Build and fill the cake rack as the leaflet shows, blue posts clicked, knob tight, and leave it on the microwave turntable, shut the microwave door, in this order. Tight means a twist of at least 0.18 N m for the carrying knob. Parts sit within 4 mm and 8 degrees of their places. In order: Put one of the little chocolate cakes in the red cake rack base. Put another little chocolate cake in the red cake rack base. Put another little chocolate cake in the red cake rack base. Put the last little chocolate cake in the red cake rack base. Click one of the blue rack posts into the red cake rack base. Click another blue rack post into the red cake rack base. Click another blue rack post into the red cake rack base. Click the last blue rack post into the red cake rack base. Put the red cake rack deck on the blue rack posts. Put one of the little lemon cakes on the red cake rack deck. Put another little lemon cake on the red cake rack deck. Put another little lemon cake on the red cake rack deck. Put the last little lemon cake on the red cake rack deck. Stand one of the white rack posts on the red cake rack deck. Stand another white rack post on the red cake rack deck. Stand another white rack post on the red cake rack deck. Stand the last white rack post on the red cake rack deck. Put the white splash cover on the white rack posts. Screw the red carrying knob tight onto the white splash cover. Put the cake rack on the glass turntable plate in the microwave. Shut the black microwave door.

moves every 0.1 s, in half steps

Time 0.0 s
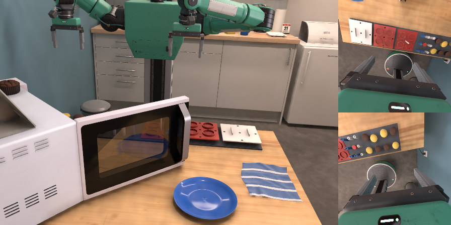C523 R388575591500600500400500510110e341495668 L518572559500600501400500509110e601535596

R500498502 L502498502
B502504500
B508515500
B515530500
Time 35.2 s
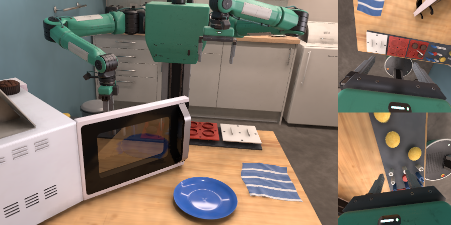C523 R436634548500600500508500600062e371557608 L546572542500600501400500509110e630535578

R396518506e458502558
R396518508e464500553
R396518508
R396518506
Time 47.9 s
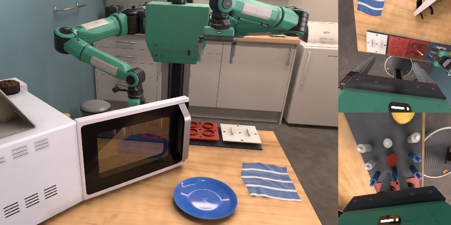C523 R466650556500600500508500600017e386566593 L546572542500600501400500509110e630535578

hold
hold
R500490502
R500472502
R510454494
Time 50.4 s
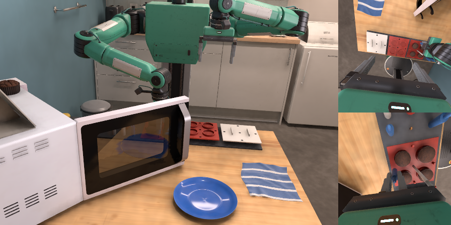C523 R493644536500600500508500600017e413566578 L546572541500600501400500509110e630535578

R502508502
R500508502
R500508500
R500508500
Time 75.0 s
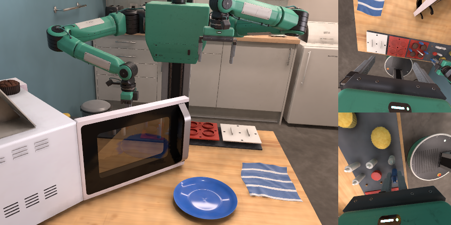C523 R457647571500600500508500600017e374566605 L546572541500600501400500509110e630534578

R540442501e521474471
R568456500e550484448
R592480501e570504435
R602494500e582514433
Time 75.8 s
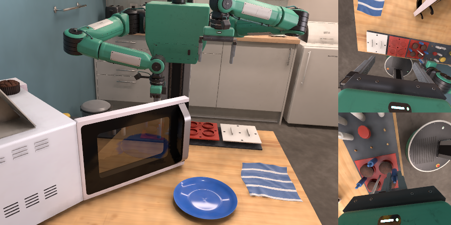C523 R491639570499600501508499600017e401566583 L546572541500600501400500509110e630534578

R528524503
R506516502
hold
hold
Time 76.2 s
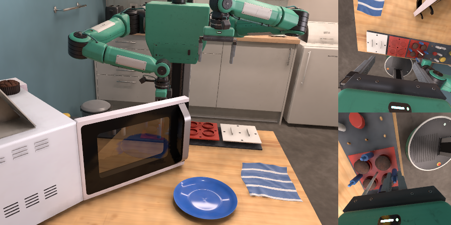C523 R495643570500600501508499600017e405568582 L546572541500600501400500509110e630534578

R500498502
hold
hold
hold
R500500502
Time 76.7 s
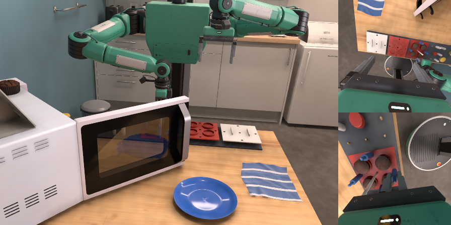C523 R495643570500600501508499600017e405568582 L546572541500600501400500509110e630534578

R502504502
R506506502
R506506502
R504506500
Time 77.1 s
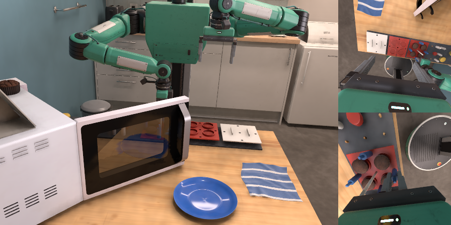C523 R496644570500600501508499600017e406569581 L546572541500600501400500509110e630534578

R502508500
R500508502
R500508502
R500508502
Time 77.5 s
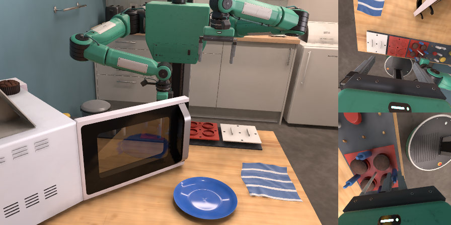C523 R496646570500600501508499600017e406570581 L546572541500600501400500509110e630534578

R500510502
R498510502
R498510502
R500508502
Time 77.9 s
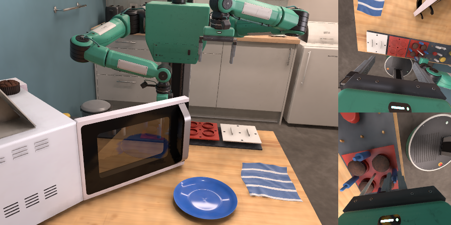C523 R496648570500600501508500600017e407572581 L546572542500600501400500509110e630534578

R500508502
R500514502
R500518502
R500520502
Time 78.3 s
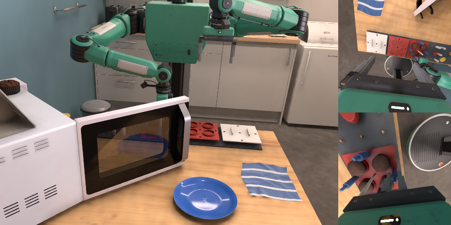C523 R496649570500600500508500600017e407572581 L546572542500600501400500509110e630534578

R500500500500500500500
hold
hold
hold
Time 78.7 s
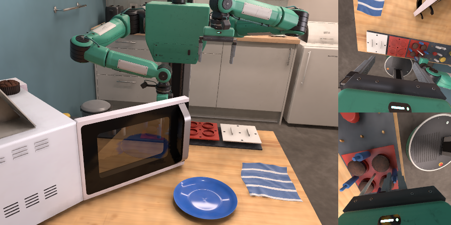C523 R496648570500600500508500600017e407572581 L546572541500600501400500509110e630535578

hold
hold
R500496502502500500500
R500492502504500500500
R500492504
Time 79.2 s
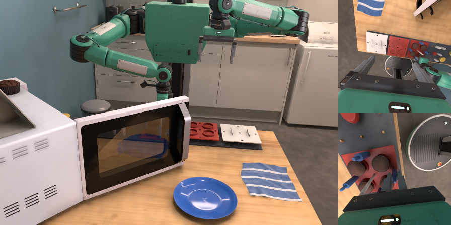C523 R496648570500600502508498600017e407572581 L546572541500600501400500509110e630535578

hold
hold
R498496502
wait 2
R500500502
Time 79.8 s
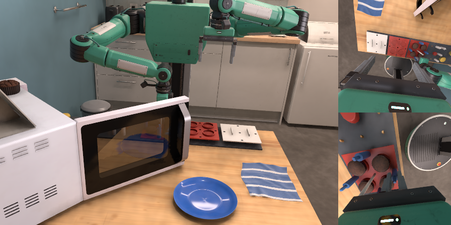C523 R496648570500600502508498600017e407572581 L546572541500600501400500509110e630534578

R500502502500500500510
R500502502
hold
hold
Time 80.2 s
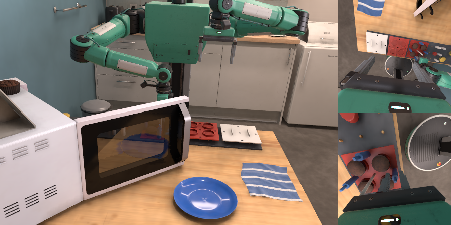C523 R497648570500600502508498600027e407572581 L546572541500600501400500509110e630534578

R498496502 L498500502500500500464
R498482502 L498512504500496500500
R496464500500500500535 L496530506500490500500
R482444501 L492556510500480500500
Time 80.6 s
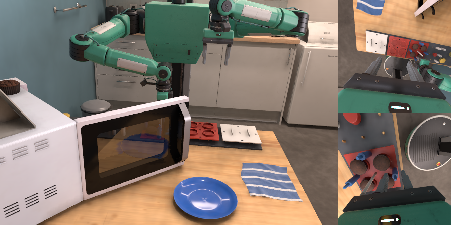C523 R496645570500600502508498600047e406570581 L546575542500600501400500506074e630536578

R462434501 L490580510498474500500
R430454501 L488594512500470500500
R404486499498500500500 L488596512500468500500e498538494
R390504500 L487598514500468500500
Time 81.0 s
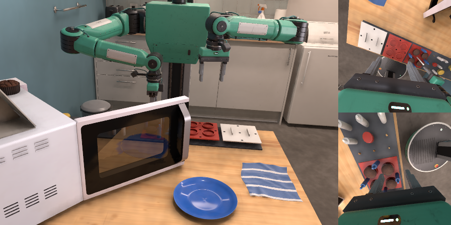C523 R483636570500600501508499600062e393564588 L544594544500600501401501484074e631544577

R390508500 L487598514498468500500
R392508498e418486569 L489598514498468500500
R392508498500500500500e425486573 L490598512500468500500
R392506498e429488577 L490598512500468502500
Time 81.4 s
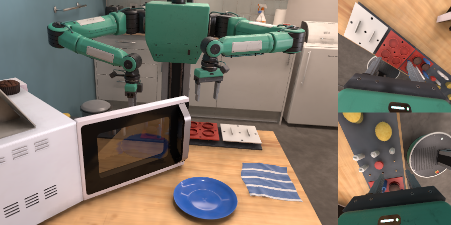C523 R459638570500600501508499600062e375561603 L542616546501600501408501461074e629553576

R394508500498500500500e439492576 L490598512498468502500
R396512500e447492574 L490594512498468500500
R404520499 L492590512500470500500
R432524498 L494566508500478500500
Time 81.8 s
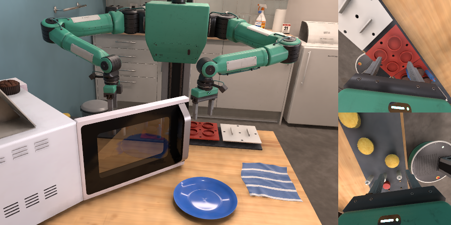C523 R437641569501600500508500600062e363560620 L539636549500600500420500441074e627564575

R464526499 L496542506500486500500
R488516500 L498518504
hold
R500498502
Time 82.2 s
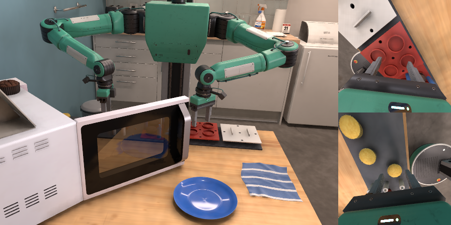C523 R432645569500600500508500600062e361561623 L539642550500600501424501436074e626567575

hold
hold
hold
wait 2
R504498502 L502498502
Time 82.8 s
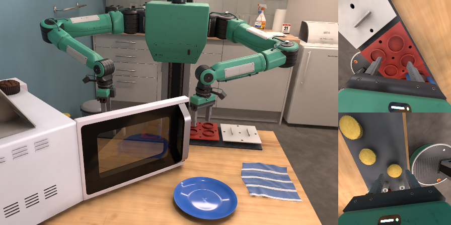C523 R432645569500600500508500600062e361561623 L539642550500600500423501436074e626567575

hold
hold
hold
L500506508
L502516510498498500500
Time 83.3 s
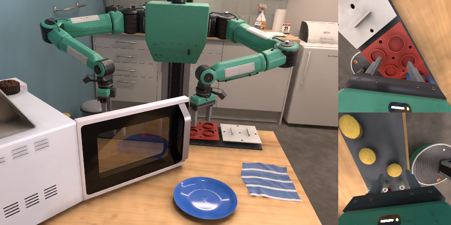C523 R432645569500600500508500600062e361561623 L539642550500600500423501436074e626567575

L502526510
L502530508
L500528506
L500522504
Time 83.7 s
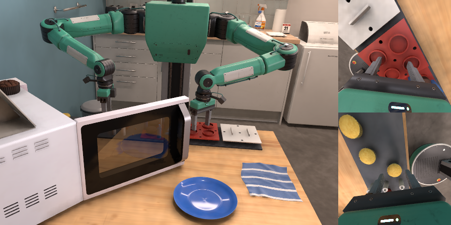C523 R432645569500600500508500600062e361561623 L539649551500600500424500435074e626570576

L500512502
hold
hold
L502498500500500502460
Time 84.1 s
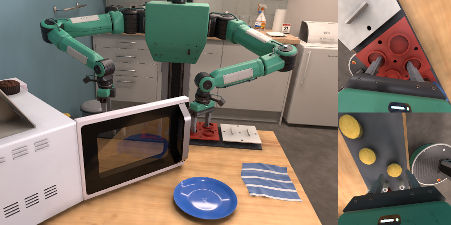C523 R432645569500600500508500600062e361561623 L539650551500600500424500435074e626571576

L502498500500500502460
L502498502500500500460
L500498502500500500490
L500496502500500500490
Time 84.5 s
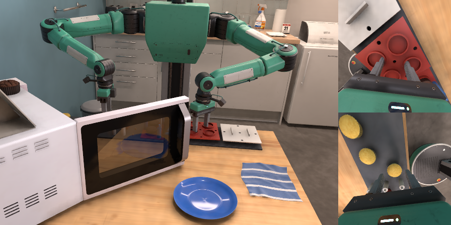C523 R432645569500600500508500600062e361561623 L539650551500600500424500435058e626571576

L500486502500500500490
L500468502
L500440502
L494418502
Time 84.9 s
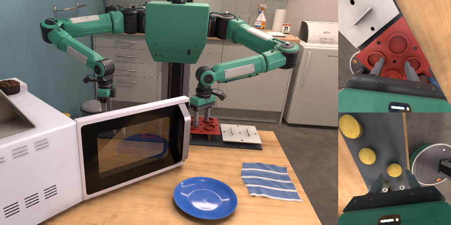C523 R432645569500600500508500600062e361561623 L539642551500600500424500435058e627568576

L474414501e479458481
L450422500
L434432500
L432444500
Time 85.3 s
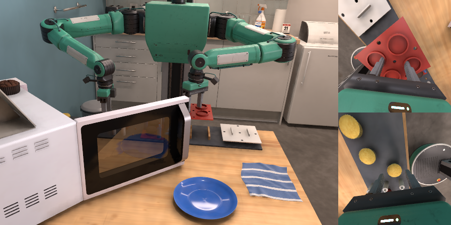C523 R432645569500600500508500600062e361561623 L528626551500600500424500435058e620561571

L448468502
L468490501
L488498500
L498498500
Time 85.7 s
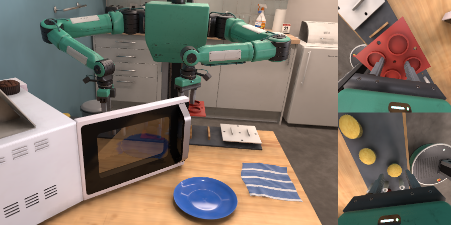C523 R432645569500600500508500600062e361561623 L522624551500600500424500435058e613559567

hold
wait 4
L486498504
L466498507
L440498510498502500500
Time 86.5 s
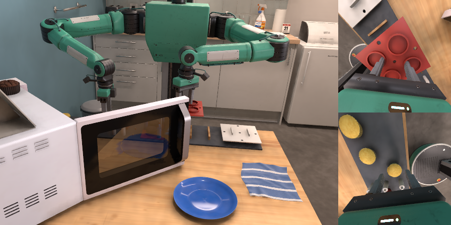C523 R432644569500600500508500600062e361561623 L518624552500600500424500435058e610560566

L422498513498504500500
L414498515
L416498515500502500500
L436502510
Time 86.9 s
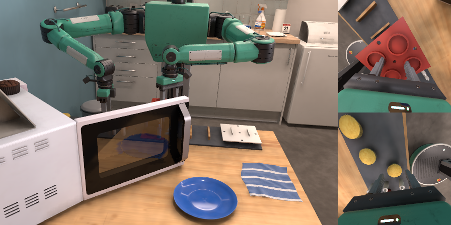C523 R432645569500600500508500600062e361561623 L501624554500600499423500437058e593561561

L460504507
L484504505
hold
hold
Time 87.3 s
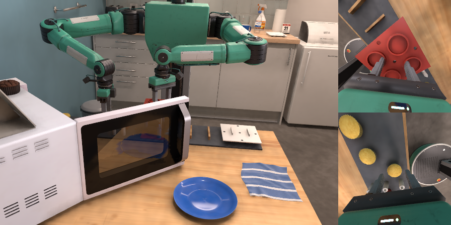C523 R432645569500600500508500600062e361561623 L495625555500600499423500437058e588562560

L500496502500502500500
L500496502
hold
hold
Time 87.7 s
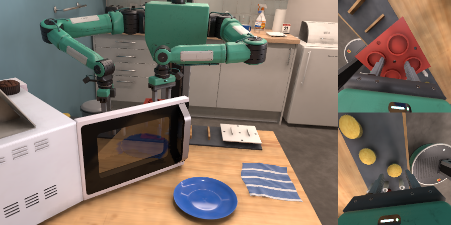C523 R432645569500600500508500600062e361561623 L495625555500600499422500437058e588562560

L504500502
hold
L502504502500500502500
L502506500
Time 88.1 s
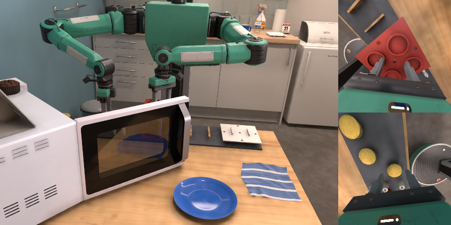C523 R432645569500600500508500600062e361561623 L495626555500600500422499437058e588562560

L502508502
L502508502
L502510502
L502510502
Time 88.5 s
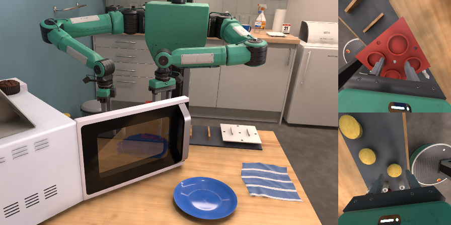C523 R432645569500600500508500600062e361561623 L495629555500600500422499437058e588564560

L502508502
L502508502
L502508502
L502508502
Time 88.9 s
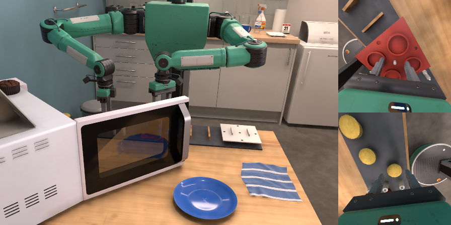C523 R432645569500600500508500600062e361561623 L495631555500600500422499437058e588565561

L502508502
L502508502
L502508502
L502508500
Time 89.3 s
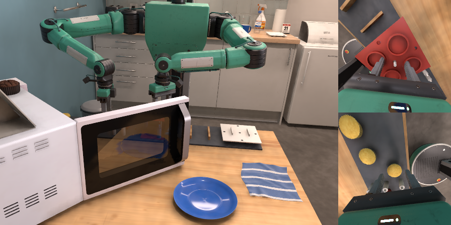C523 R432645569500600500508500600062e361561623 L495633555500600500422499437058e588566561

L502508500
L502508502
L502508504
L502508502
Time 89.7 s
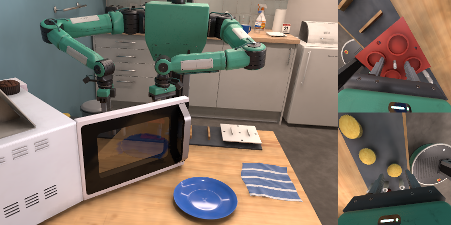C523 R432645569500600500508500600062e361561623 L495635555500600499422499437058e588567561

L502510502
L500510502
L500508502
L502506502
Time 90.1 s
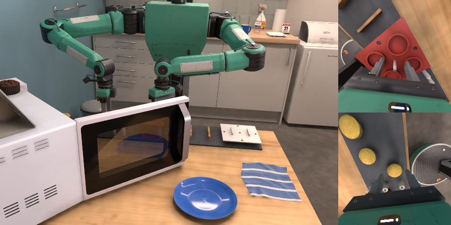C523 R432645569500600500508500600062e361561623 L495638555500600500422499437058e588569561

L502508502
L502508502
L502508502
L502508502
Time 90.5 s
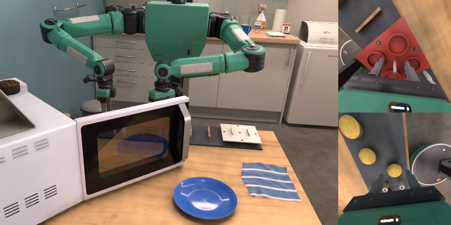C523 R432645569500600500508500600062e361561623 L495640555500600499422499437058e588570561

L502510502
L502510502
L502508502
L502508502
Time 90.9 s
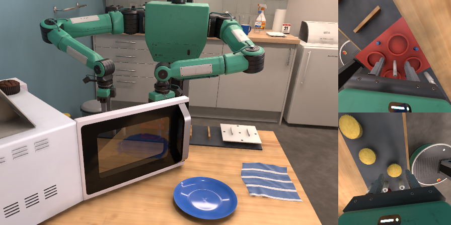C523 R432645569500600500508500600062e361561623 L495642555500600500422499437058e587571561

L502510502
L502498502
hold
hold
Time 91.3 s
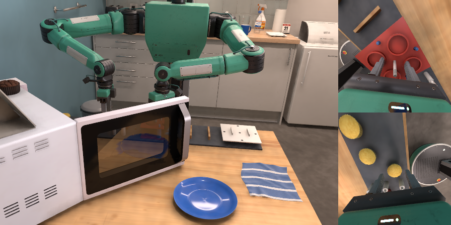C523 R432645569500600500508500600062e361561623 L495642555500600500422499437058e587571561

hold
hold
hold
L502498500500500500512
hold
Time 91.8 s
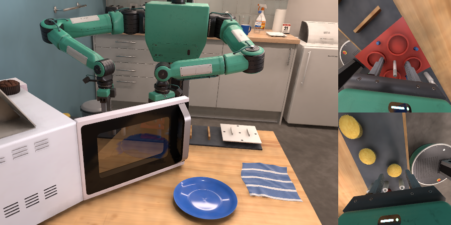C523 R432645569500600500508500600062e361561623 L495642555500600500422500437070e587571561

L502498502
hold
R502500502 L502496502
R502508502 L502482502
R502516502 L502464502
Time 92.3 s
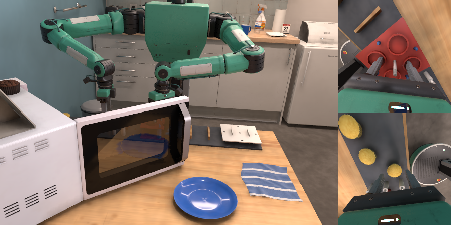C523 R432645569500600500508500600062e361562623 L495641555500600500422500437070e587570561

R502526502 L502436502
R502532502 L512418500500502500524
R502528502 L542430498500510500500
R502520502498502502500 L576458495500518500500
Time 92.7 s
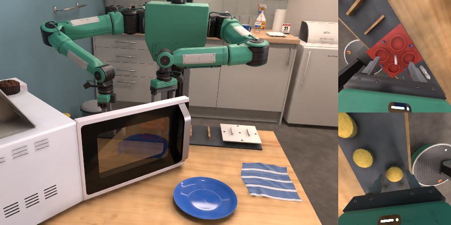C523 R432652569500600501508499600062e362564622 L499627555500600500420499440094e592563561

L596488493500522500500
R502500502500500500476 L602506490500524500500
R502498502 L602516492500526498500
L602520492500526498500
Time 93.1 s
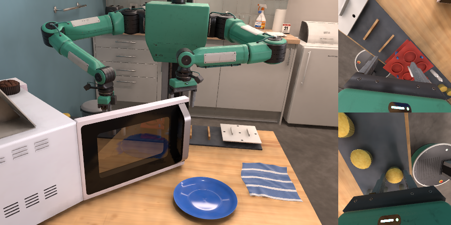C523 R432653569500600500509500600047e362565621 L520627552500600499411499455094e611561566

L602522492500524500500
L602524492500524500500
L602524492500524498500
L600524492500526498500e572496549
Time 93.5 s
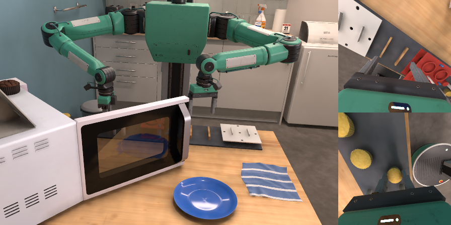C523 R432653569500600500509500600041e362565621 L541632550500600500404499472094e630562576

L600524490500526500500e568492552
R500496500 L600522492500524500500
R500482500 L602522492500524498500
R504462500 L600524492500524498500
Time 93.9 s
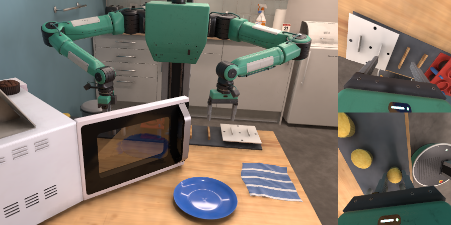C523 R432652569500600500509500600040e362564622 L562637548500600500400500491094e644561588

R514436498 L598522493500524498500
R530420493 L590520493500522500500
R555426482e526474453 L566514496500516500500
R575444475e542480432 L542510497500510500500
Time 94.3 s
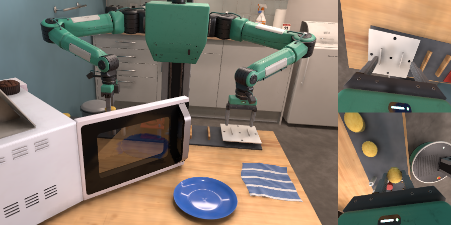C523 R439637567500600500509500600040e364560618 L580642546499600500400499506094e653561599

R589458469e553488422 L520504497
R593466469
R593468471
R593468471
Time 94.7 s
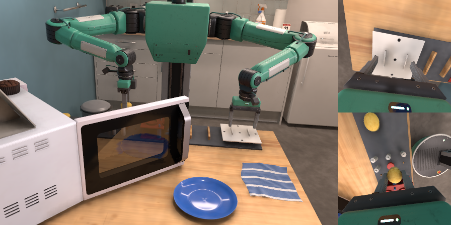C523 R458630560500600500509500600040e377558601 L583643545499600500400499508094e654561600

R595470469
R595472469
R595472469e582486439
R595474469 Le496498494
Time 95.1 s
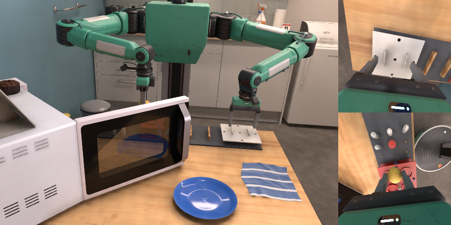C523 R479624552500600501509499600040e393556587 L583643545500600500400500508094e654561600

R595482467
R593498469
R579530475
R561552480
